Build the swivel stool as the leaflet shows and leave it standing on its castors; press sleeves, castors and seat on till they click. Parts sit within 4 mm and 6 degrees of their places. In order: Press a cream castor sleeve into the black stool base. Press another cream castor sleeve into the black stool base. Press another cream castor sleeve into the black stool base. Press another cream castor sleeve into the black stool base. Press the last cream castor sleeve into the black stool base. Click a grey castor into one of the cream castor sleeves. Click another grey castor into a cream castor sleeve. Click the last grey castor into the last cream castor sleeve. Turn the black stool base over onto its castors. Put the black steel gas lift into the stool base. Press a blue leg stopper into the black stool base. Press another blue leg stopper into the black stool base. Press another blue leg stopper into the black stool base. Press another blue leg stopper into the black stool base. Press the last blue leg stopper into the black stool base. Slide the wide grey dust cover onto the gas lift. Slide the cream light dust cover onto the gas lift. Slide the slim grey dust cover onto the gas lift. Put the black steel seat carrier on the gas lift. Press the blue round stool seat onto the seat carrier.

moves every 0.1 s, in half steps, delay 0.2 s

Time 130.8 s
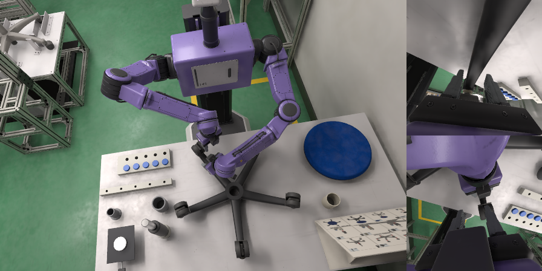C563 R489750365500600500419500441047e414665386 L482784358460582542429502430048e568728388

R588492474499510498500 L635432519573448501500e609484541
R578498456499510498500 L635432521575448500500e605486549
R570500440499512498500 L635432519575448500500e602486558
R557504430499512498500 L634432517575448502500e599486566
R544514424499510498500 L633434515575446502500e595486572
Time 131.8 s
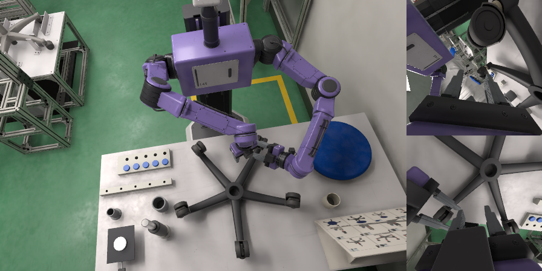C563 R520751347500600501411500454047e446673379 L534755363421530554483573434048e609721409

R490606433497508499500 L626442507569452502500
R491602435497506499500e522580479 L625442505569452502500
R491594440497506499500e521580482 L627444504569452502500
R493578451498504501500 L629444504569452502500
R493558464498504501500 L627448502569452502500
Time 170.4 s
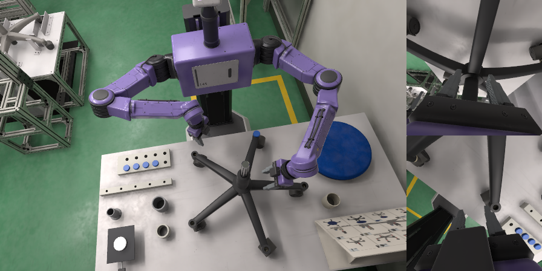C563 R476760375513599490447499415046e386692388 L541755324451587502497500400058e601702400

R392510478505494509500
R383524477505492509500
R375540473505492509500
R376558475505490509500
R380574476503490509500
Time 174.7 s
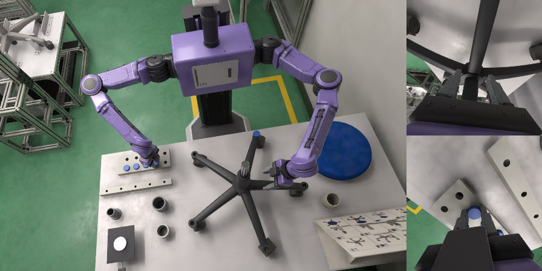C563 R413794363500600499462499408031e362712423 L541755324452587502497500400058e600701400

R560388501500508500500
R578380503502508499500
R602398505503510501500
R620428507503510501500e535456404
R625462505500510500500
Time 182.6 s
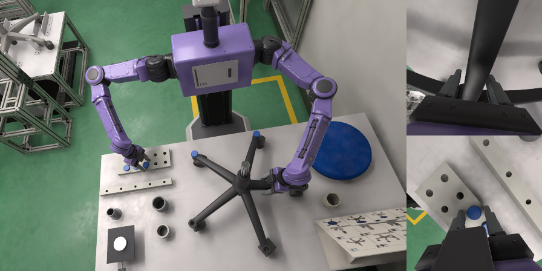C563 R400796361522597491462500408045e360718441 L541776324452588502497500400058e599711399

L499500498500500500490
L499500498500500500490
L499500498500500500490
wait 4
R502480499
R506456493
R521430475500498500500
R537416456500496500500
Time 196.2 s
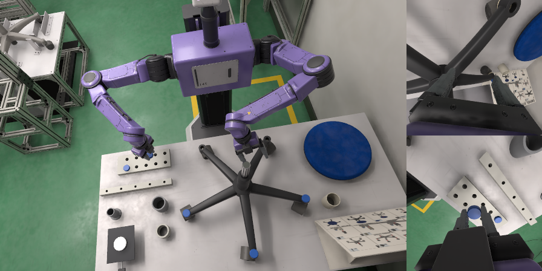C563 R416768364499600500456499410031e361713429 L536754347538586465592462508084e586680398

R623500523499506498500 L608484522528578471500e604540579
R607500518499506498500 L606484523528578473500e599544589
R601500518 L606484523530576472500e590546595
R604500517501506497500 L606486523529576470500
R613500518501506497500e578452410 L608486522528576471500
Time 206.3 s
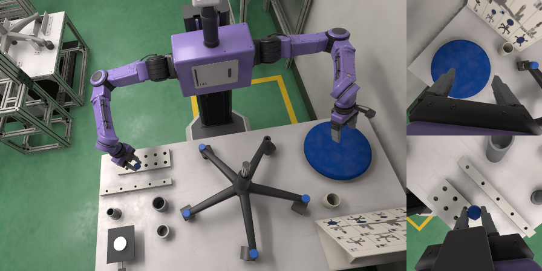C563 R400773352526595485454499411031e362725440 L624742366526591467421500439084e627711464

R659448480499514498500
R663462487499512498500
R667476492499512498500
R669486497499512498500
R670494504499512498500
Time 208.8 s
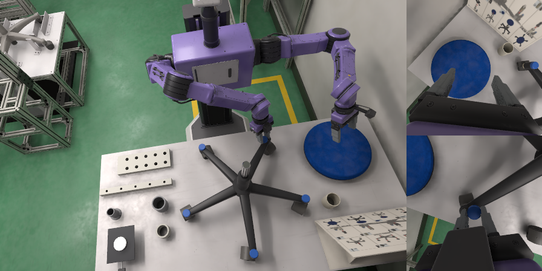C563 R548767377518595476420499439031e466673387 L624742366526591467421500439084e627711464

hold
hold
R500498500
hold
hold
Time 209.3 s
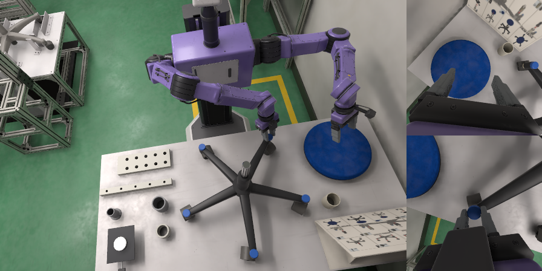C563 R553768379518595475420500441031e470676388 L624742366526591467421500439084e627711464

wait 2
R496504501
R493512505
R491518505
R493520505
R497520503e500510496
R499518503
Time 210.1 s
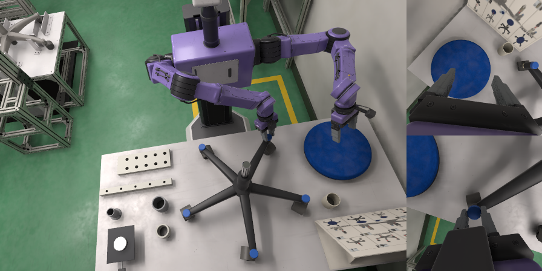C563 R552770380518595475420500441031e470676388 L624742366526591467421500439084e627711464

R499518503
R498516501
R499518498
R500508500
R500502500
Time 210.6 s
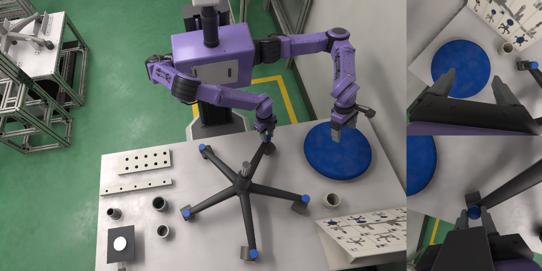C563 R552773380518595475420500441031e470678388 L624742366526591467421500439084e627711464

hold
hold
hold
R500502500500500500515
hold
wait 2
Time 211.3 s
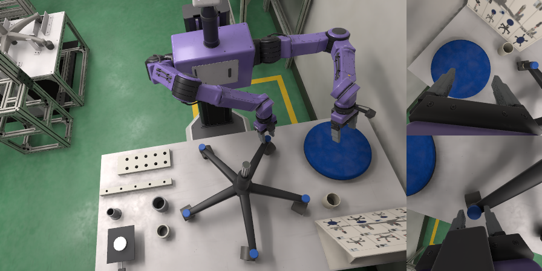C563 R552774380518595475420500441046e471678388 L624742366526591467421500439084e627711464

R497494499500500500538
R490478502499496503500
R475458501498492507500
R440448488497476520500e450472484
R405448469496460536500e431476474
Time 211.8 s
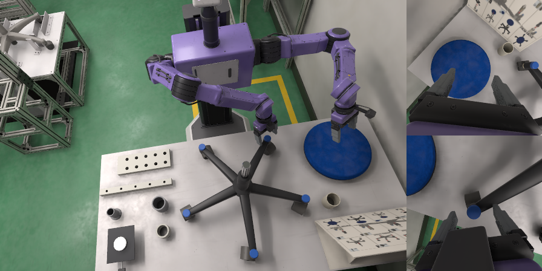C563 R551772380518595475420499440084e470677388 L624742366526591467421500439084e627711464

R378456451496444546500e420484468
R363462442496438553500e420484474
R354468434495436555500e420484478
R349472432494436558500e419484483
R346478429495440555500e416488486
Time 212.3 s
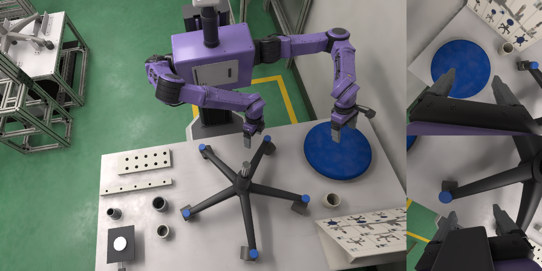C563 R531763373501597475446479419084e457672383 L624742366526591467421500439084e627711464

R345484427493444551500e415490489
R343490426495448549500e409494491
R343494426494448547500e406498494
R342496424496450546500e401502498
R344498423496450546500e399506503
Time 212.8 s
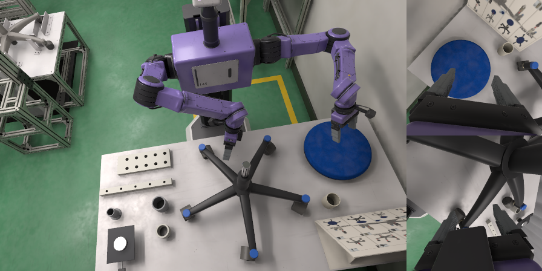C563 R500759358479592466493464407084e439670380 L624742366526591467421500439084e627711464

R346500422494450547500e398512506
R349504426494448547500e397518510
R357512429493448545500e400526511
R364522433495450544500e406534511
R375538437495450544500e416542510
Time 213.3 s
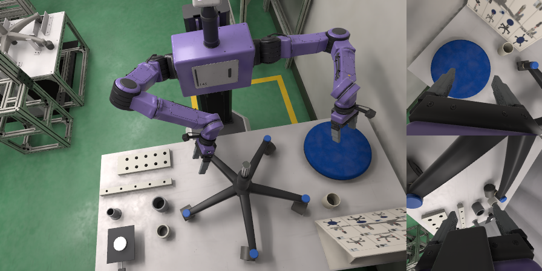C563 R469759343466581453538466414084e418672381 L624742366526591467421500439084e627711464

R384550440495450544500e426548508
R392560444493450545500e434552507
R398564448493450545500e441552509
R405566452494452543500e448546510
R413562455495456538500e455540512
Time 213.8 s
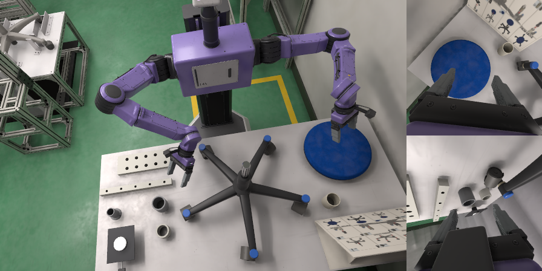C563 R445767330463568437573480435084e401680383 L624742366526591467421500439084e627711464

R429550464497464531500e466532511
R448538474496472525500
R469522486
R485512493498492507500
hold
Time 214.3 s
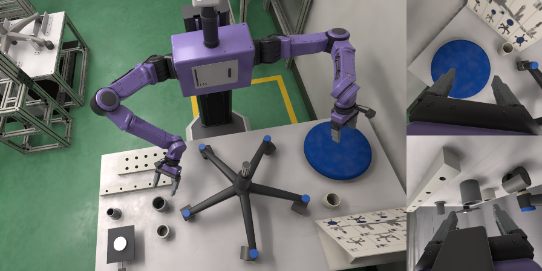C563 R430778322466558426591498458084e392688385 L624742366526591467421500439084e627712464

hold
R500500500
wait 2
R493512488
R486526473
R479538461
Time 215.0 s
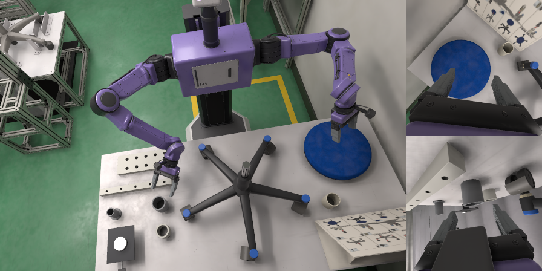C563 R428779321467557425591500459084e391688385 L624742366526591467421500439084e627711464

R480540456
R480540456
R481536460
R482534464
R486528469e504518492
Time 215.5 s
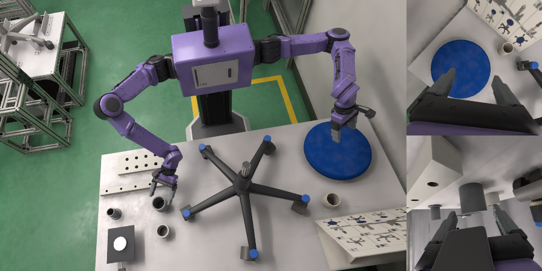C563 R425786313467557425591500459084e394692382 L624742366526591467421500439084e627711464

R491518480
R496508489
hold
hold
hold
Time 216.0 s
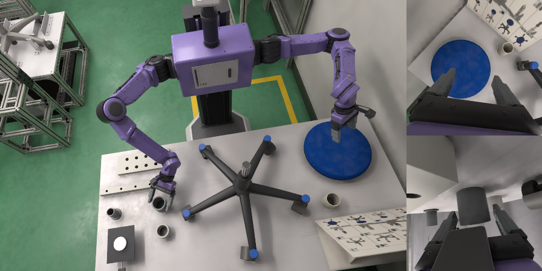C563 R422791308467557425591500459084e395695380 L624742366526591467421500439084e627711464

R500500500502500499460
R500500500502500499460
R498500501500500500460
R498500501500500500490
R498500501500500500490
R500500500500500500490
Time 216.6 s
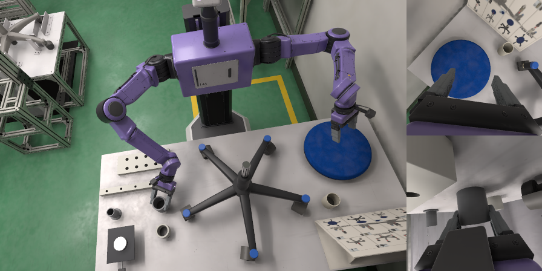C563 R422791308467558425591500460063e395695380 L624742366526591467421500439084e627711464

hold
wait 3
R500478500 L494512485495502498495
R503454501 L489528464489502493500
R506428500500498500500 L481552437483504487500
R515416501500494500500e477456530 L473568416477504483500
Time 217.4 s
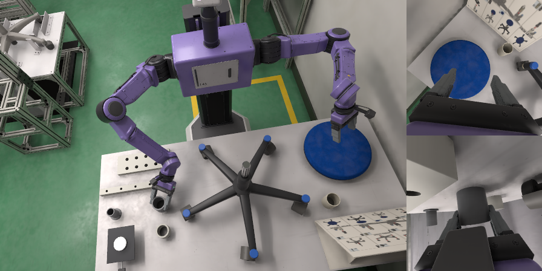C563 R422790308467557425591500460063e395695380 L623743365526590466420500439079e627711464

R534402500500484500500e473450538 L467582399472506481500
R554390502500474500500e474444544 L465586394470506481500
R576378504500464500500e479438546 L464584396470508481500
R589372505500460500500e483438547 L466578402470506481500e491492412
R596368505500456500500e488438549 L467574405472506483500
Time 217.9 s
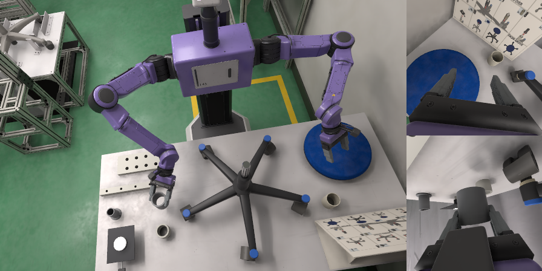C563 R430768309477558422596500471063e390683389 L617759345536578450419500442079e627707451

R598366505500456500500e492444548 L468574407472506483500
R596368507500456500500 L470568413475506484500
R596370507500456500500 L471562421476506486500
R593376509498458501500 L475548439481506488500
R586382507500460500500e506458534 L482536456486504490500
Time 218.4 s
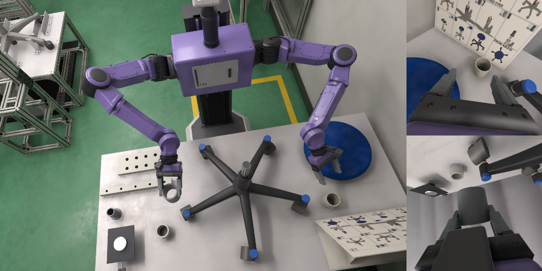C563 R448744310499558418600500498063e388673396 L612773328542565437417500445079e624707435

R582388508499462498500 L490520474492502495500
R577392508499462498500
R578392510499464498500
R578392510500464500500e514476516
R578392510500464500500
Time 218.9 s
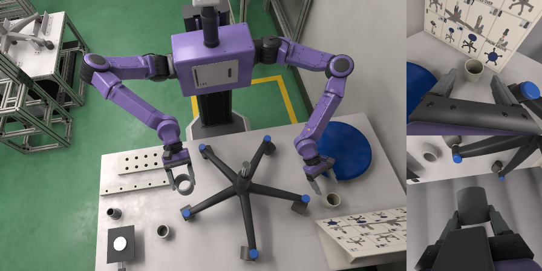C563 R465721311521558421597500526063e390664403 L609779320544558431416500446079e620710425

R578394510500464500500
R576396508497464499500
R569402509497466499500
R558418508499472498500
R543438508500478500500
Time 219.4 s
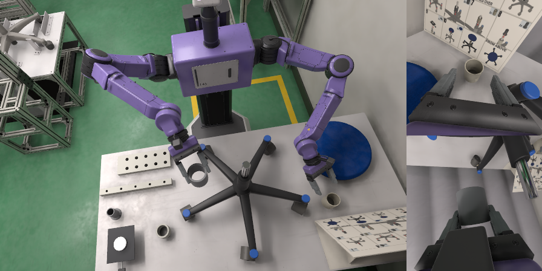C563 R481699313540558429587500549063e393660405 L609778320544557431416500446079e620710425

R525464504
hold
hold
hold
hold
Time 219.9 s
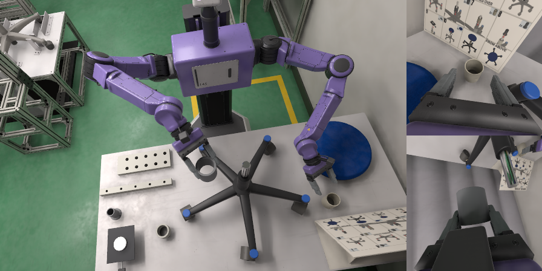C563 R488689314548558434581500559063e395660403 L609778320544557431416500446079e620710425

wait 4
R524498506 L508514486
R551496511 L516526473
R583496518e559472487 L523540459
R604494521 L526542456
R614496526 L526542456
R615496528 L525538459
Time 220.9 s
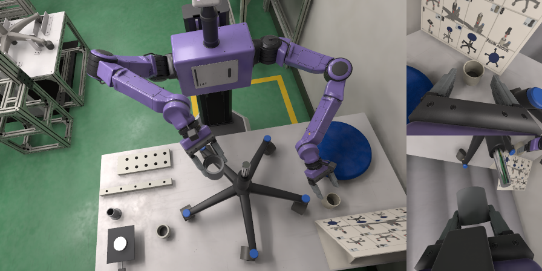C563 R499688317548558434581500559063e403656401 L612784315544558431416500446079e618711420

R606500527 L523534464
R589508523 L519528470
R559526515 L512518481
R531544508
R510558503
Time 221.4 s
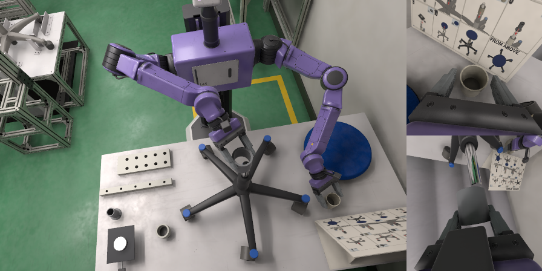C563 R519689321548558434581500559063e420651400 L617791308544558431416500446079e613714414

R501564502 L500498500500500500460
R498564501e511502494 L500500500500500500460
R500564500 L502500499500500500460
R500566500 L500502500500500500490
R500566500 L500502500500500500490
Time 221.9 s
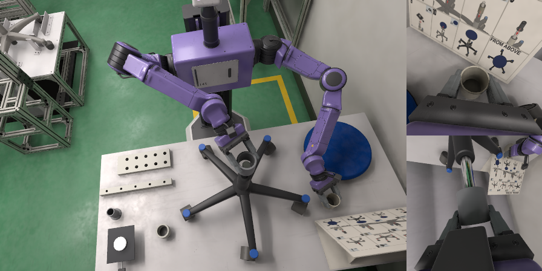C563 R520701322548557434581500559063e423650400 L617791307544558431416500446056e613714413

R500566500 L500502500500500500490
R500564500
R500562500
R500556500e510512481
R498548501e503516480
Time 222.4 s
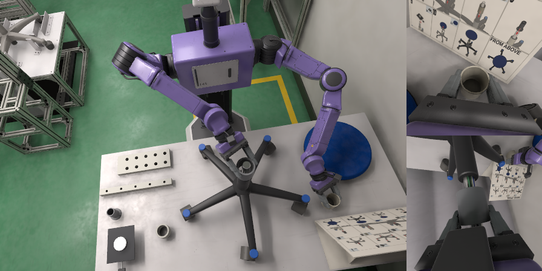C563 R520714321548557434581500559063e427650399 L617791307544557431416500446056e613714413

R500544500
R498552501
R500564500
R500582500
R500596500
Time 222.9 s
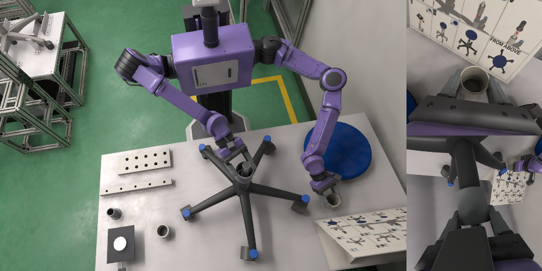C563 R520725322548557434581500559063e429653395 L617791307544557431416500446056e613714413

R500604500
R500604500e490576438
R500588500
R500570500
R498550501
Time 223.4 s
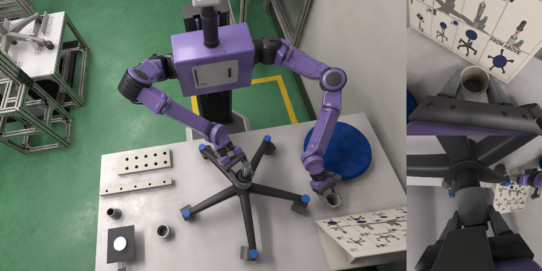C563 R520746321548558434581500559063e428668381 L617791307544557431416500446056e613714413

R500538500
R501522502
hold
hold
R500500500
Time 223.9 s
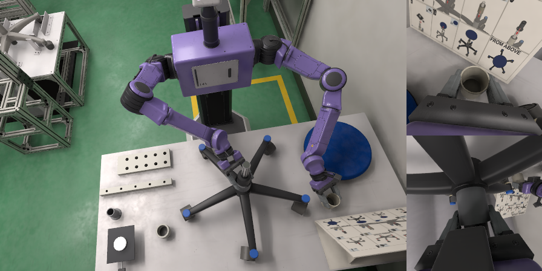C563 R520754321548557434581500559063e428674378 L617791307544557431416500446056e613714413

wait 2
L500478500
R500498500500500500522 L500454500
L496426500498502501500e520472525
R497496503 L484414504500506500500e522470530
R486490520 L463400509500514500500
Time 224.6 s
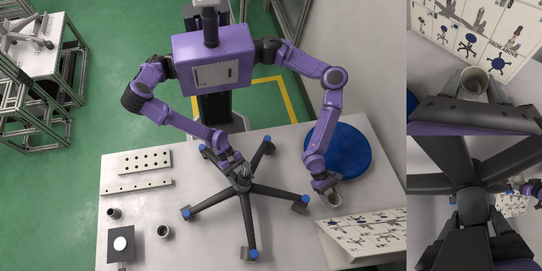C563 R520754321548557434581500559083e428674378 L617787307544558431416500446056e614713414

R471480538 L442388515500522500500
R454472562 L422376520500528500500
R436468570500502500474 L409370525500532500500
R411480558500510500500 L403366527500534500500e520466548
R385496534500522500500 L402368528500536500500
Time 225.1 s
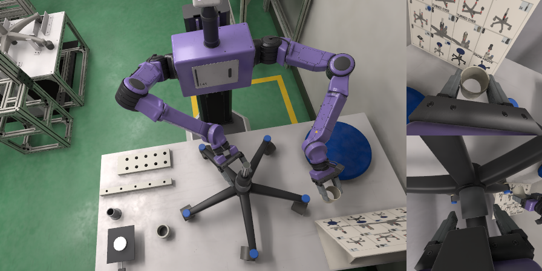C563 R516751328548557434581500559084e424671380 L607765310535557426410500457056e619705422

R358516503500532500500e406510528 L401370526500536500500
R342530481500540500500e405522524 L403370525500536500500
R333538470500544500500e405532524 L406376524500534500500
R330542467500546500500e410534529 L413384524500532500500
R328542467500546500500e414536534 L417390524500530500500
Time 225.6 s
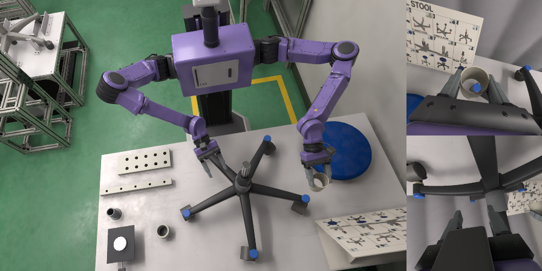C563 R490751332536557426590500544059e406669386 L588738315516557420402500480056e622698431

R328540467501546502500e418536539 L419394523500528500500
R328540467501546502500e423538541 L421394523500528500500
R331540469501546502500e430540541 L421394523500528500500
R340540470500544500500e438538540 L421394523500528500500
R349536472500542500500e446536539 L421394523500528500500
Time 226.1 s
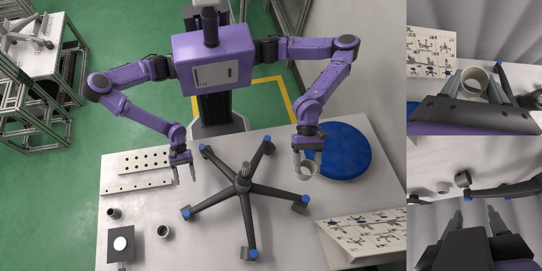C563 R456759325512557419599500514059e388677393 L571716320499557418400500501056e621692433

R356534474500540500500e454534536 L424398524500528500500
R359532477501538502500e459532534 L427402522500528500500
R359532477501538502500e466530530 L439418520501522502500
R362532478501538502500e468526529 L454440515501516502500
R362532478501538502500e473528525 L474464510500510500500
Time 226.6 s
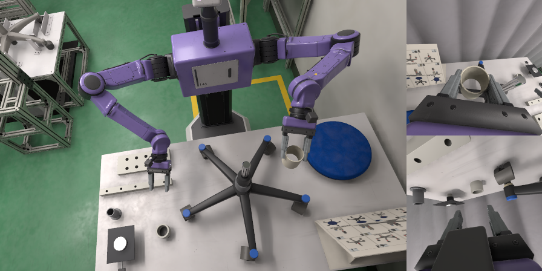C563 R423767319487557419599499484059e375685403 L554693325482557420402500522056e617683431

R362532478500536500500
R362532478500536500500
R365530479500536500500
R372530481501536502500
R380528482501534502500e498516494
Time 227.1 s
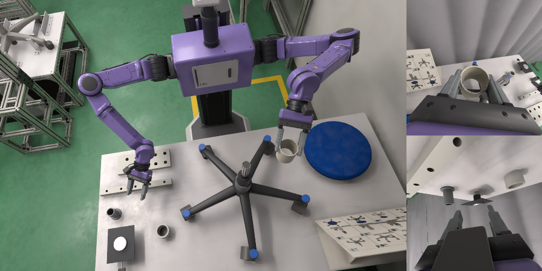C563 R398773315469558424592499462059e371690407 L551689327479557421404500526056e616681430

R403524487501526502500e498518494
R428516490498520501500e499512496
R458508496 L500500500
hold
R496500500500502500500
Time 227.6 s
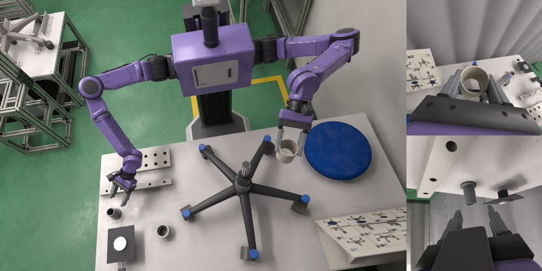C563 R376779312454557432583500444059e371693406 L551689326479557421403500526056e616681430

hold
hold
hold
hold
R490512489 L475498496
R480526475 L448498491
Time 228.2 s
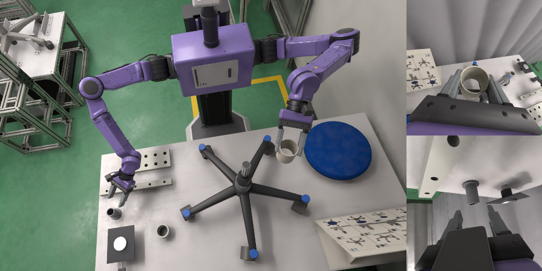C563 R375779312453557433582500443059e371693406 L551689326479557421403500526056e616681430

R472540464 L416496486
R470546458 L396496483e448460447
R472542459 L384494481e438458442
R475538462 L383494483e432460442
R477532466 L395502486
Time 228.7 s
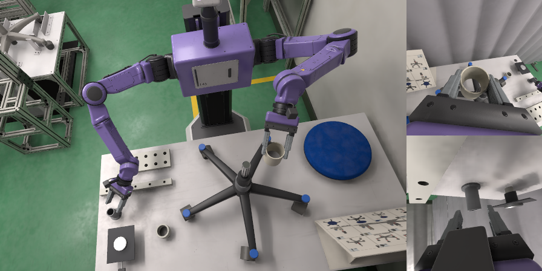C563 R371785306453557433582500443059e374694400 L537688324479558421403500526056e611676424

R481528471 L413512489
R487518481 L444530493
L471548498
R499500498 L493560498
R502500499500500500460 L500564500
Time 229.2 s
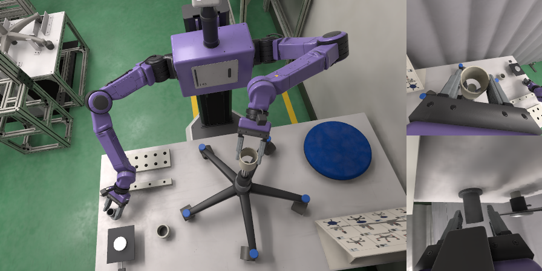C563 R366791300453557433582500443059e379698393 L519691321479557421403500526056e598669414

R500500500500500500460 L502564499e511524490
R500502500500500500460 L498564501
L500566500
L500566500
L500566500
